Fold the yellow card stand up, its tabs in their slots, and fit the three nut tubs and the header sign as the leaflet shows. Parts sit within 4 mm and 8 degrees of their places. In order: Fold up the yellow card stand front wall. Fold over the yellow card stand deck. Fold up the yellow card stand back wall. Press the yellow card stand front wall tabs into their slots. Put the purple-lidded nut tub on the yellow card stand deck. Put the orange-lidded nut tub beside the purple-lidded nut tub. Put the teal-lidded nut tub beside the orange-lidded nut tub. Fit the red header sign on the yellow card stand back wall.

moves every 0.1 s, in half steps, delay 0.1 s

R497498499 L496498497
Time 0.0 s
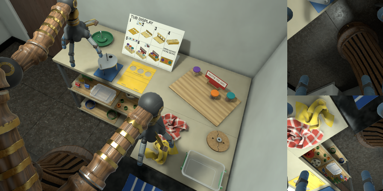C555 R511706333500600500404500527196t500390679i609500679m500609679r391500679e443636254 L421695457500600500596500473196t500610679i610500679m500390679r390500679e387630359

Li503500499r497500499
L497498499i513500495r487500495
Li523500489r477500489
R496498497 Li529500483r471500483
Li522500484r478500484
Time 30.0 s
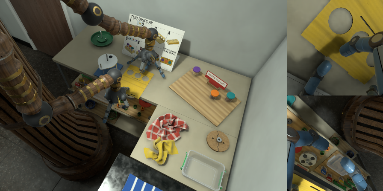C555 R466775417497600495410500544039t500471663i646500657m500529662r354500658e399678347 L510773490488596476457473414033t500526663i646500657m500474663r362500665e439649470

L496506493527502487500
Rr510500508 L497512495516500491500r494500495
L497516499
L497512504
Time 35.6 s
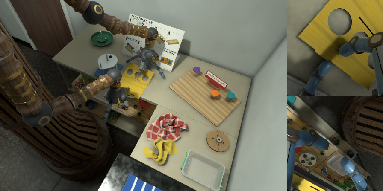C555 R465776417497600495410500544039t500471663i646500657m500529662r354500658e399678347 L510772490486595472457469415028t500524663i646500657m500477663r354500657e441647473

hold
L493504492504500498500
Rr507500506 L490510485507500496500
L490510485514500492500
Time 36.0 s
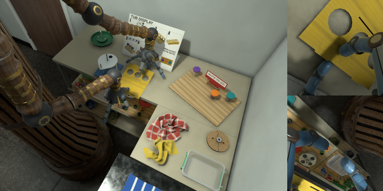C555 R465776417497600495410500544039t500471663i646500657m500529662r354500657e399678347 L510773489486595473457470415028t500524663i646500657m500477663r354500657e440648471

L492504489522500490500
Rr508500507 L493504492529500486500
L495506496533500484500
L496506497533500484500
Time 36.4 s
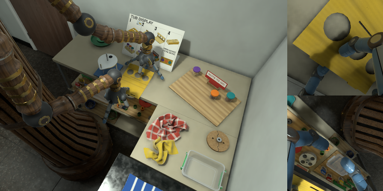C555 R465776416497600494410500544039t500471663i646500657m500529662r353500656e399678347 L509775487495600491455490411029t500523662i646500657m500475664r354500657e427656453

Rr510499508 L496506497533500484500
L495502496534500484500m500503498e434528459
Rr509500507 L494496494533500482500
Rr510500507 L492494489532500483500m500504498
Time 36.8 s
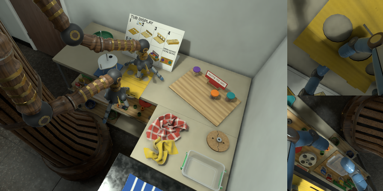C555 R466776417497600494410500544039t500471663i646500657m500529662r353500657e399678347 L509775487507599515456517412028t500522661i646500657m500475664r354500657e412663445

Rr510500508 L490494485531502485500m500504497
Rr511500509 L490496482522502490500t500504503
L489496481512500493500t500506504
L488498479t500507504
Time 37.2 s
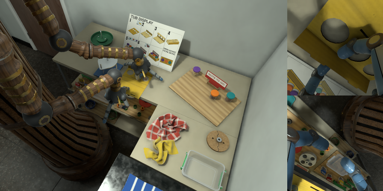C555 R466776417497600494410500544039t500471663i646500657m500529662r353500656e399678348 L508773485516593532458536417025t500521661i646500657m500476663r354500657e401667442

L486500478
L487500480489500506500t500505503
Rr511499509 L489498483477500512500
L491498487472500515500t500499500
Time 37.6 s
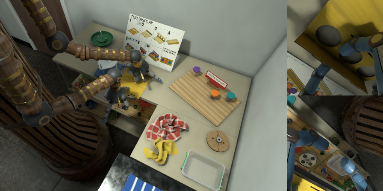C555 R466776417497600494410500544039t500471663i646500657m500529662r354500657e399678348 L505772480514595528457531415031t500527665i646500657m500476663r354500657e401666441

L492498490470500516500t500497498
Rr511499510 L494500489467500516500
Rr512499510 L492502490469500515500m500504498
Rr511499509 L492504490473500513500
